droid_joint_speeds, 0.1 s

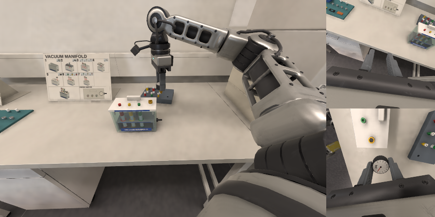R joints 113 52 -93 90 -76 105 -31, 460 -287 204, 0 -1 -100, 94 -34 1, 38. L joints 95 93 -59 139 -84 66 27, 373 254 259, 71 -34 -62, -43 -90 0, 32. Torso joints 405. Base. Head -35 36. Camera 111 -51 393, 66 -47 -59, -58 -82 0

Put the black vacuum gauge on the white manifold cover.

[-0.06, -0.36, 0.07, 0.02, 0.08, -0.08, 0.36, 0.74, 0.00, 0.00, 0.00, 0.00, 0.00, 0.01, 0.01, 0.71, 0.000, 0.000, 0.000, 0.00, 0.00, 0.00]
